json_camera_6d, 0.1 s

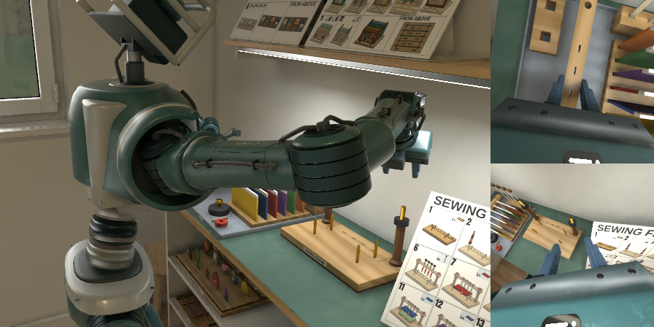R 319 12 954, 30 49 81, 89 15 -42, 47. L -35 46 1656, 40 79 47, 43 28 -85, 29. Base. Camera 615, 2 -95 -30
{"right": {"position": [0.319, 0.012, 0.954], "rotation": [0.331, -0.856, 0.397, 0.893, 0.149, -0.424], "gripper": 0.047}, "left": {"position": [-0.035, 0.046, 1.656], "rotation": [0.807, -0.545, 0.229, 0.435, 0.284, -0.855], "gripper": 0.029}, "base": [0.000, 0.000, 0.000]}

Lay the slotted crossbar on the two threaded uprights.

{"right": {"position": [0.319, 0.011, 0.954], "rotation": [0.331, -0.856, 0.397, 0.893, 0.149, -0.424], "gripper": 0.047}, "left": {"position": [-0.029, 0.011, 1.631], "rotation": [0.842, -0.520, 0.147, 0.338, 0.295, -0.894], "gripper": 0.001}, "base": [0.000, 0.000, 0.000]}
